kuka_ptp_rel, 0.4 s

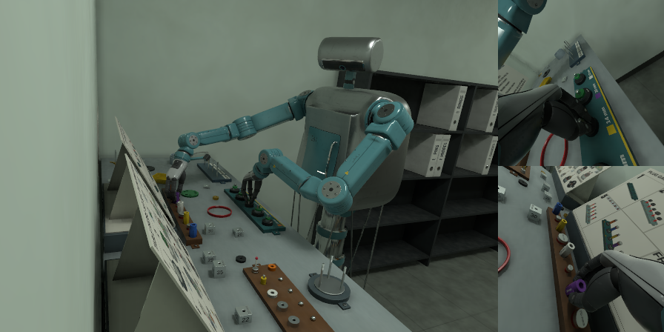R joints 63 23 -60 50 76 -51 -31, 625 -171 45, 0 0 -100, 71 71 0, 16, tips 15 30 124, 24 62 125, 6 59 125. L joints 42 9 -69 101 40 -68 -1, 342 -101 44, 0 0 -100, -26 97 0, 3, tips 15 -38 124, 24 -52 125, 6 -59 125. Torso joints 401. Base. Camera 879 1018 514, -40 -88 -26, -91 39 10

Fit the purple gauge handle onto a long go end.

R: PTP_REL {A1 0.01, A2 -0.03, A3 0.00, A4 -0.06, A5 0.02, A6 0.00, A7 -0.04}
R: GRIP(1.0)
L: PTP_REL {A1 -0.27, A2 0.09, A3 -0.13, A4 -0.42, A5 -0.12, A6 0.55, A7 -0.31}
L: GRIP(0.0)
